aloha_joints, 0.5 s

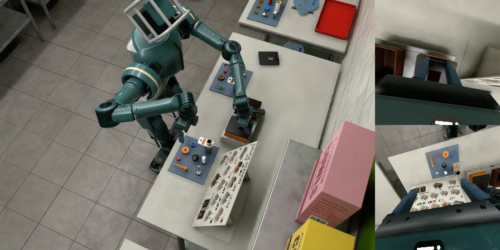R joints -6 118 25 116 -57 93 -145, 338 -341 384, 0 0 -100, 0 100 0, 110. L joints 80 -7 -90 57 -115 78 66, 563 -82 139, 30 1 -96, 1 -100 -1, 39. Torso joints 441. Base. Camera 664 -1018 1679, -22 46 -86, 91 41 -2
[1.400, -0.114, -1.576, 0.989, -1.999, 1.369, 1.154, 0.36, -0.101, 2.060, 0.441, 2.031, -0.994, 1.617, -2.532, 1.00, 0.441, 0.000, 0.000, 0.000]

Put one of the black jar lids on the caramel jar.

[1.394, -0.099, -1.575, 1.006, -1.997, 1.360, 1.149, 0.01, -0.104, 2.062, 0.442, 2.029, -0.994, 1.616, -2.532, 1.00, 0.441, 0.000, 0.000, 0.000]
